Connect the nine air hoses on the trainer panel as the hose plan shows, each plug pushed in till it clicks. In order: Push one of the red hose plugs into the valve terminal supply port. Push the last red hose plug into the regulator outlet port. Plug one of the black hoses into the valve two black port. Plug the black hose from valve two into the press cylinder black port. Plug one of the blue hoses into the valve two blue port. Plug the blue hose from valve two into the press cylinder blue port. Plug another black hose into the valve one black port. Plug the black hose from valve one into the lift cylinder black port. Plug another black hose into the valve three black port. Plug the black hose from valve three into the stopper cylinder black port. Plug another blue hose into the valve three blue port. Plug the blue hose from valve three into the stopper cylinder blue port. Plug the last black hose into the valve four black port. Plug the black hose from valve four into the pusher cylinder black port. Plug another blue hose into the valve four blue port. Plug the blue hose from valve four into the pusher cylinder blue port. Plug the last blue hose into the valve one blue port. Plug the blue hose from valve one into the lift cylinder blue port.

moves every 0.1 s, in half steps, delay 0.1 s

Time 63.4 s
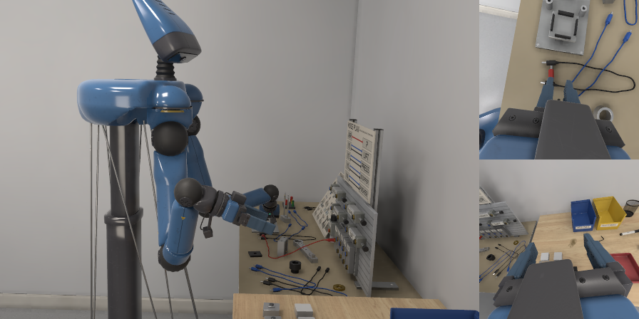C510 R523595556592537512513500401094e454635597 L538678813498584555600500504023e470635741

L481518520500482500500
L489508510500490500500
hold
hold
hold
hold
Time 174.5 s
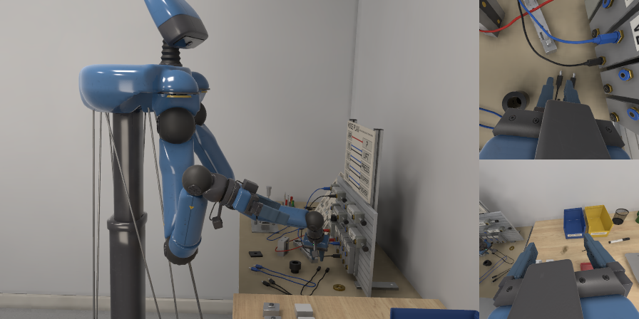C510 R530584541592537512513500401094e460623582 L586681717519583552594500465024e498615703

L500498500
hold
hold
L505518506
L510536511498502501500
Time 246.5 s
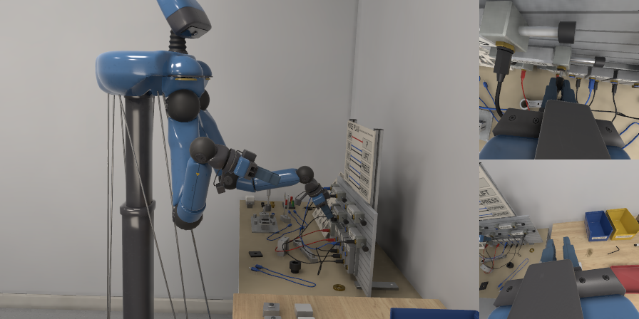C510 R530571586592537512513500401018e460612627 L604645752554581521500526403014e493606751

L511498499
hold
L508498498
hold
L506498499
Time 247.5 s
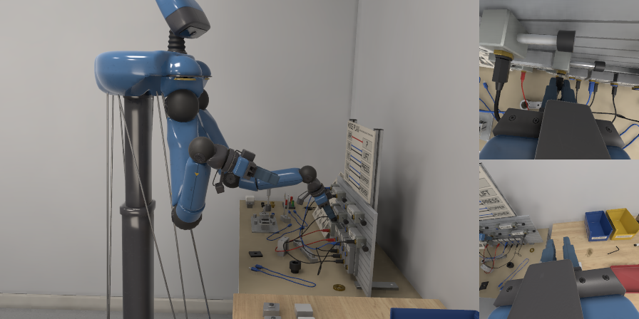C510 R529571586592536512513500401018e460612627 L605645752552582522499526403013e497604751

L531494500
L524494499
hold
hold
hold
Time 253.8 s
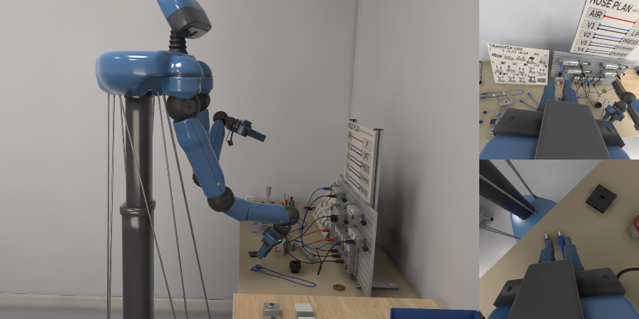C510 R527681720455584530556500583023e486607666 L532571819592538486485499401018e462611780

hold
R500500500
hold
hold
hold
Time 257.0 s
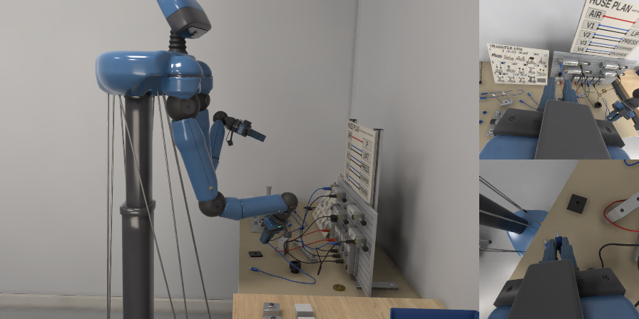C510 R531664722467583545580499561013e478610661 L532571819592538486485499401018e462611780

R517458503503536501500
R519458502503536501500
R519460502503536501500
R518460500503536501500
R518458500503538501500
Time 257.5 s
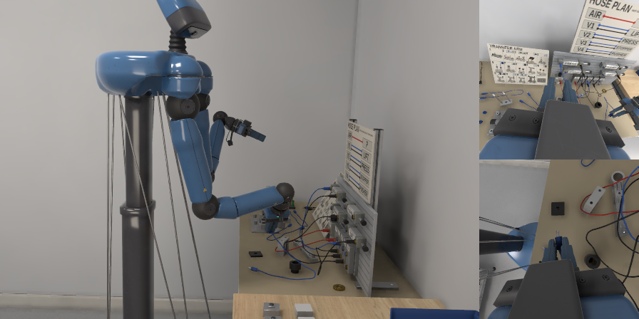C510 R536651722486582555597499526013e471612657 L532571819592538486485500401018e462611780

R519460502503538501500
R522464500502536499500
R526468498500536500500
R531472500500536500500
R537476498500536500500
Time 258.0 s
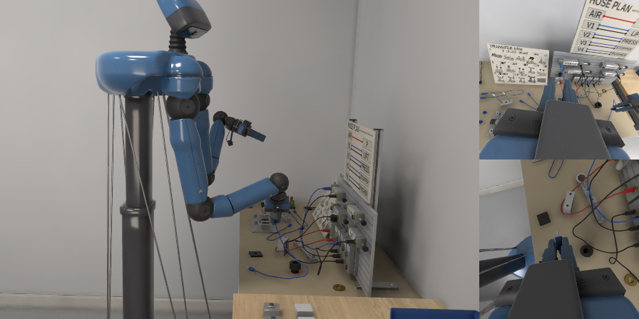C510 R542642722504581558600500494013e468613656 L532571819592538486485500401018e462611780

R540480496500536500500
R540482496500536500500
R540482496499538498500
R540482496499538498500
R540480496500536500500
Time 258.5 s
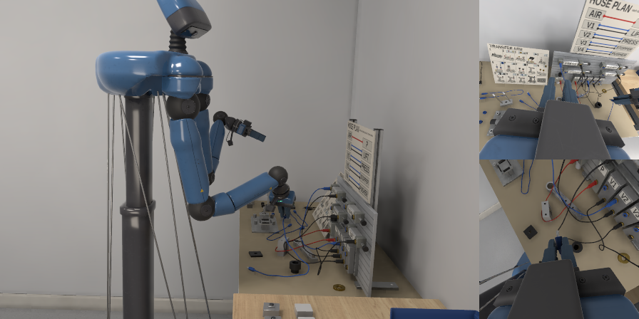C510 R553637722524581553591500459013e470613657 L532571819592538486485500401018e462611780

R540480496500536500500
R539482494500536500500
R539482494500538500500
R539482494500538500500
R537482493500536500500
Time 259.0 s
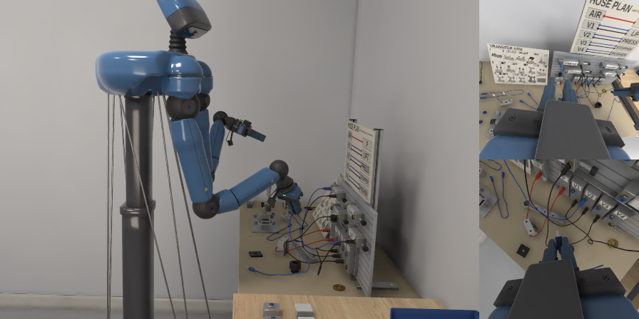C510 R564632720541581542571500430013e474612660 L532571819592538486485500401018e462611780

R537480493499536498500
R537482493498536501500
R537482493498536501500
R537482493500536500500
R537480493500538500500
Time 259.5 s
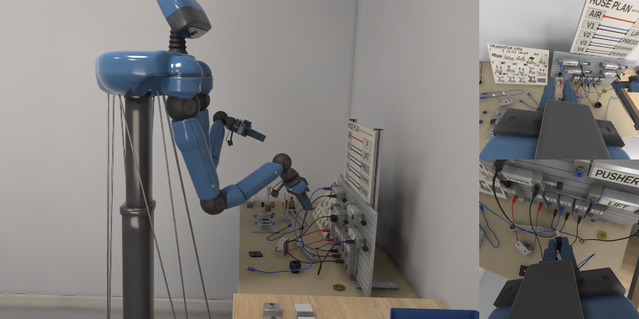C510 R575626718553582523540500408013e482608667 L532571819592538486485500401018e462611780

R537480493500538500500
R537482493500536500500
R534482492500534500500
R526484494500528500500
R518490496498520501500
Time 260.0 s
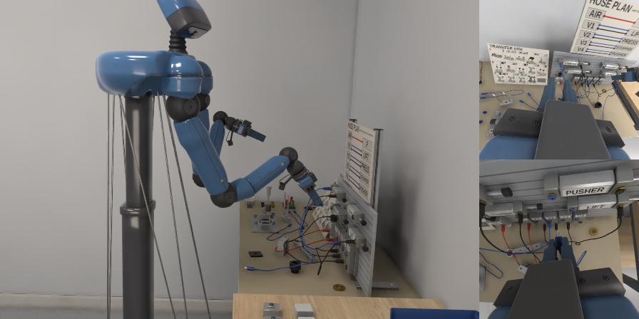C510 R585621716558582504506500400013e490603674 L532571819592538486485500401018e462611780

R508494498499510498500
R502496499
R499498498500500500500
hold
hold
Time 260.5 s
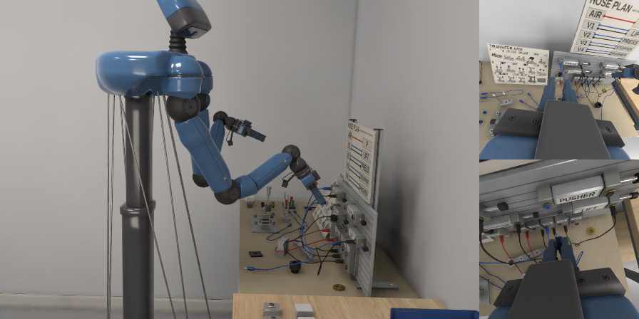C510 R587620716558582499500500400013e491602675 L532571819592538486485500401018e462611780

hold
R500502500
R500510500e500510500 L500510500e500510500
R500526500e500526500 L500526500e500528500
R499538498e500540500 L500540500e499540498
R500544500e500542500 L500544500e498544496
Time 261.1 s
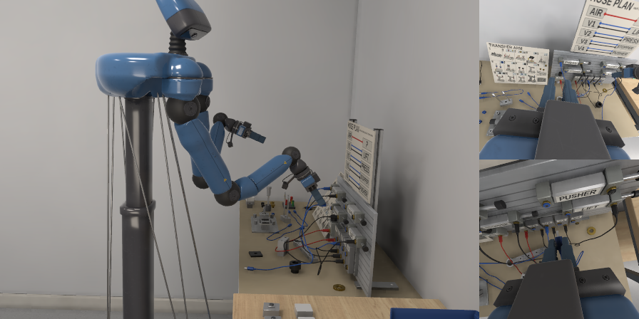C510 R587625716558582500500500400013e491607675 L532575819592538486485500401018e462617779

R500542500e500540500 L500542500e499542498
R500532500e501538502 L500532500e503538505
R500516500e503522501 L500516500e503522505
hold
hold
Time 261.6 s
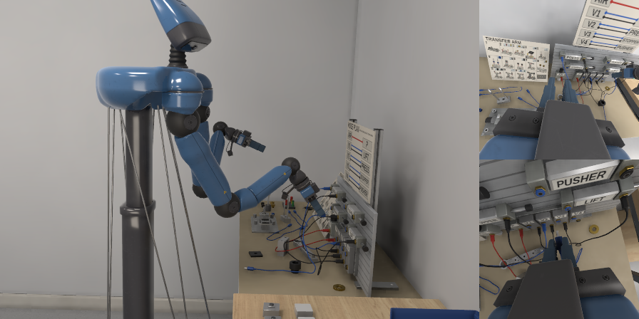C510 R587633716558582500500500400013e492615675 L533584819592538486485499401018e462624780

R497500499
hold
hold
R511518499
R521540497501500502500
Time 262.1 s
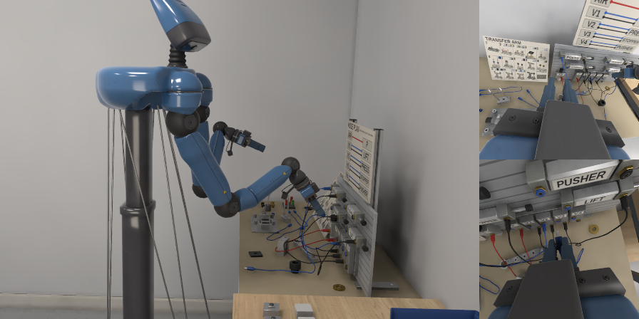C510 R587633716558582500500500400013e492615675 L532584819592538486485500401018e462624780

R532562493500500504500
R539574492500500504500
R534564492502500504500
R524544495
R510522497501500502500
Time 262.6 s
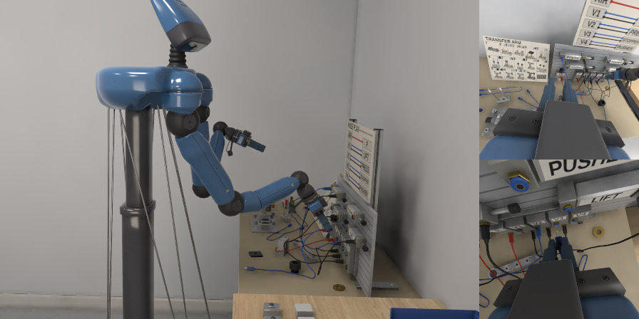C510 R596649715555584499499500400013e496613674 L532584819592538486485499401018e462624780

hold
hold
hold
hold
R502500499
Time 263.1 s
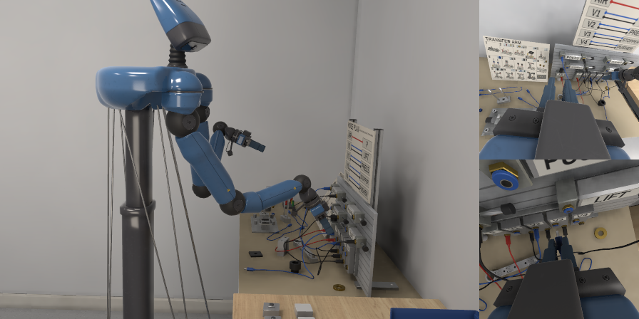C510 R597651714554584500499500400013e496612674 L532584819592538486485500401018e462624780

hold
hold
R501518502
R504540505
R510556506499500498500
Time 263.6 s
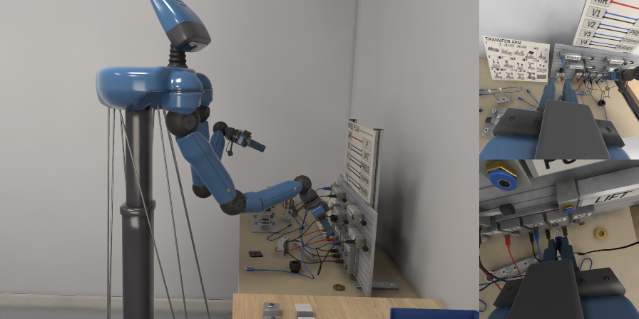C510 R597653714554584500499500400013e497612674 L532584819592538486485500401018e462624780

R512562507
R516554506
R522538505
R523518502
R517504498
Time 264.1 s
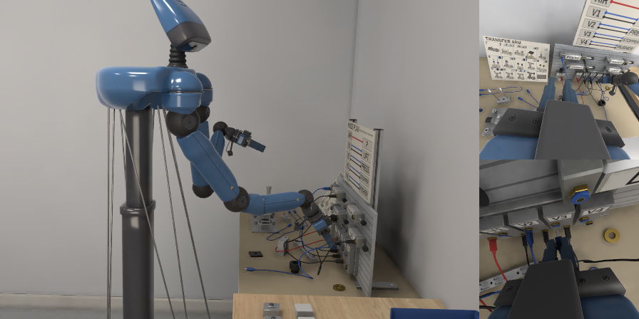C510 R602668716555584499499500400013e501609677 L532584819592538486485500401018e462624780

R513500500
R513498498
R513498498
hold
hold
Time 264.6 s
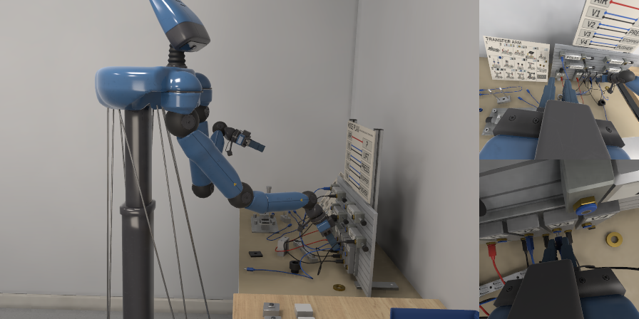C510 R604668716554584500500500400013e504606678 L532584819592538486485500401018e462624780

hold
hold
R511498499
R517498498
R521496498
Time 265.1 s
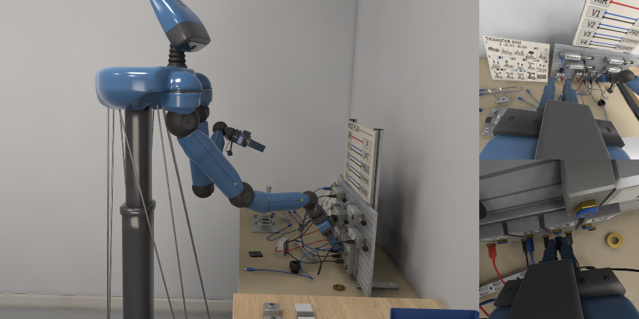C510 R605668716554584499499500400013e505605678 L532584819592538486485500401018e462624780

R526496498
R529496499
R528496498
hold
hold
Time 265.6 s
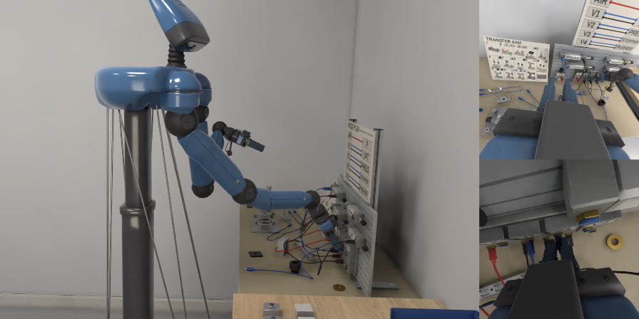C510 R606668716552585499499499400013e508603679 L531584819592537486485500401018e462624780

hold
hold
R519496497
R510498497
R504498498
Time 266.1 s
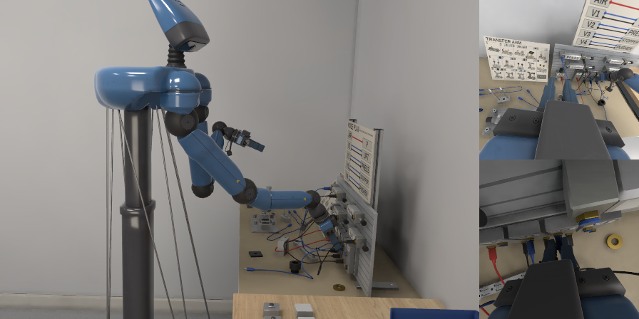C510 R606668716552585499499500400013e507603679 L532584819592537486485500401018e462624780

R496500497
R496500497
L497498499
hold
hold
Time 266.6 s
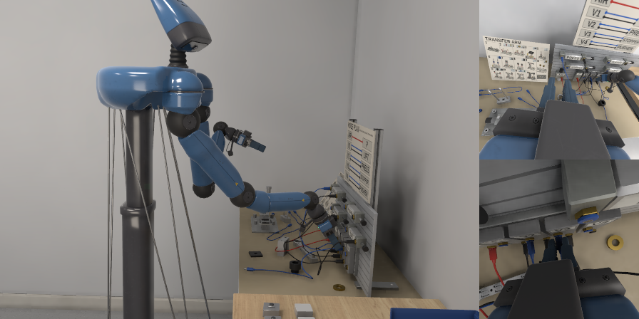C510 R606668716555584500500500400013e505605678 L533584819591538486485499401018e463624780

R499500498
R501500497500500500510
R501500497500500500505
hold
hold
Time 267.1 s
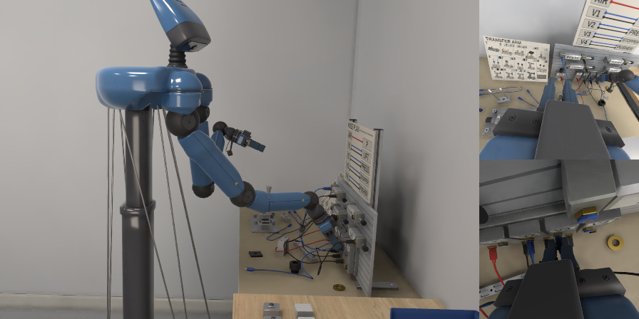C510 R606668716555584500500500400023e505605678 L532584819592538486485499401018e462624780

hold
hold
hold
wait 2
R496480500
R489458501
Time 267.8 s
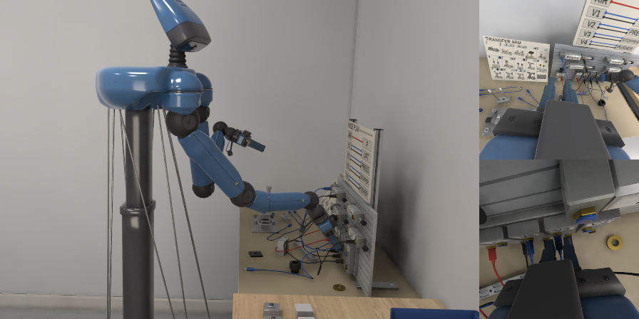C510 R606668716555584500500500400018e505605678 L532584819592538486485499401018e462624780

R471440501
R456426501
R447414501499500498500
R445412500498500496505
R440418500498494496500
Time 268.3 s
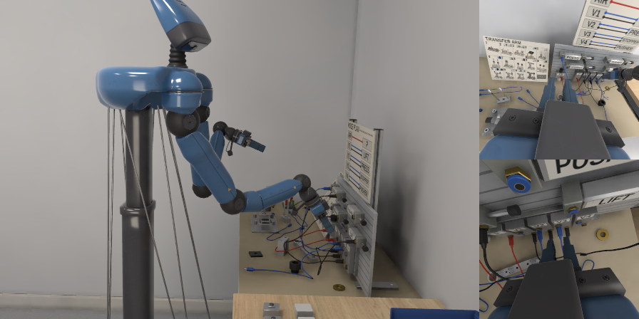C510 R594646716556583500500500400018e495613675 L532584819592538486485500401018e462624780

R434430501501486497500
R436468500500478500500
R439508503498468501500
R444530503499464503500
R447536501500464504500
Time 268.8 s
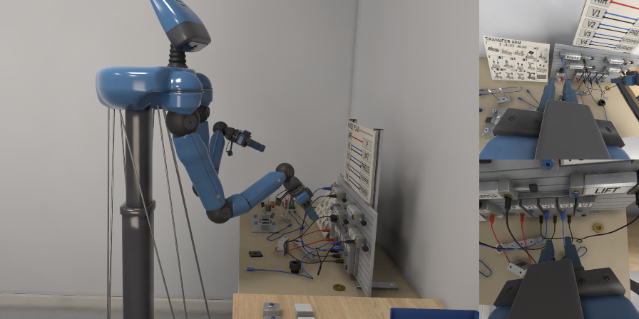C510 R577640717555582513524500403023e482620668 L532584819592538486485499401018e462624780

R447538501499464503500
R447538501499464503500
R447538501499464503500
R447538501499464503500
R445538502497464504500
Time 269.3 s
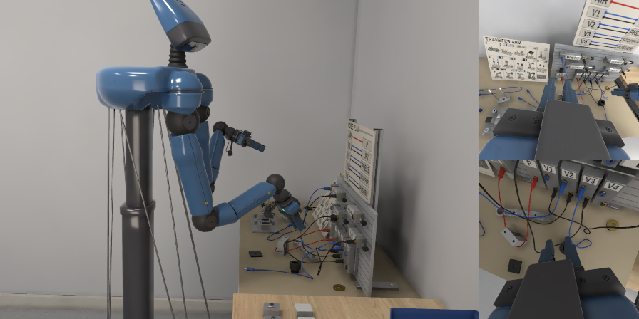C510 R564650717547584528553500415023e473624661 L532584819592538486485499401018e462624780

R445538500497464504500
R446538500499464503500
R446538500499464503500
R446536500499464503500
R446536500496464502500
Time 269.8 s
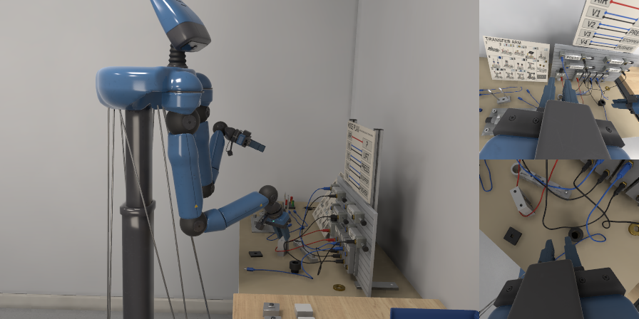C510 R549660717532586541579500438023e463627655 L532584819592538486485500401018e462624780

R445538500496464502500
R444538499498464501500
R445538498498466501500
R445538498496466502500
R444538499496464502500
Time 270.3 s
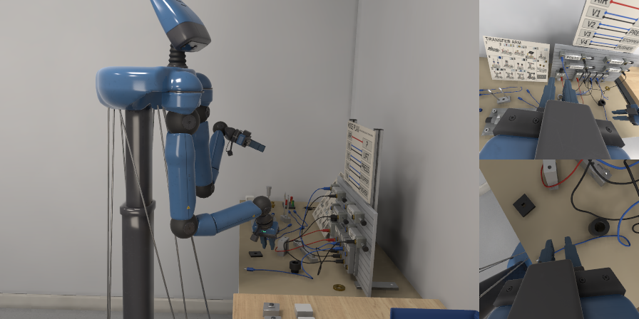C510 R534671717517587547595499468023e455627650 L532584819592538486485500401018e462624780

R447534497498464501500
R458528496498472501500
R470520499498482501500
R484510499498490501500
hold
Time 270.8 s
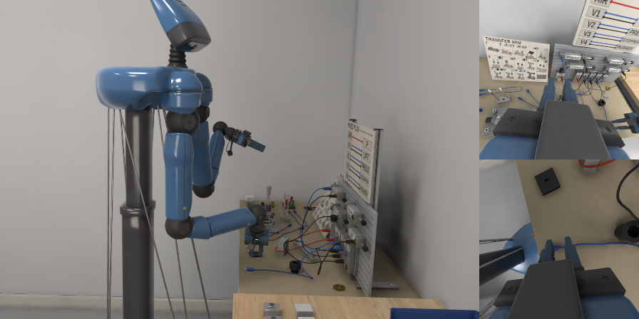C510 R522679716504588547600499494023e451627648 L532584819592538486485500401018e462624780

hold
hold
R500494500 L500494500
R500482500e500482500 L500482500e499482498
R500466500e500464500 L500466500e498464496
R500456500e500456500 L499456498e499456498
